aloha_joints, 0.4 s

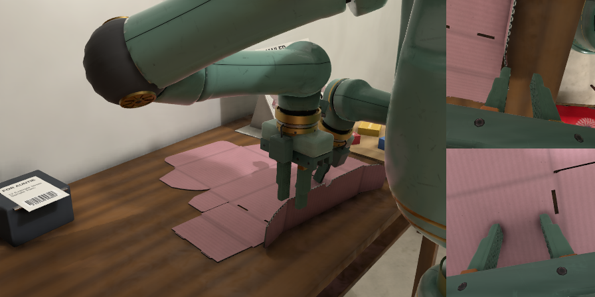R joints 8 5 -40 104 26 -106 74, 378 -65 17, 35 0 -94, -2 -100 0, 50. L joints 65 39 -102 130 83 -100 35, 267 132 94, 0 0 -100, -100 3 0, 27. Torso joints 389. Base. Camera -165 675 463, 69 -62 -38, -67 -74 0
[1.142, 0.680, -1.783, 2.269, 1.449, -1.737, 0.613, 0.25, 0.138, 0.092, -0.699, 1.807, 0.458, -1.844, 1.300, 0.45, 0.389, 0.000, 0.000, 0.000]

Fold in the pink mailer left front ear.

[1.029, 0.746, -1.822, 2.244, 1.270, -1.651, 0.542, 0.19, 0.144, 0.101, -0.708, 1.780, 0.453, -1.810, 1.292, 0.45, 0.388, 0.000, 0.000, 0.000]
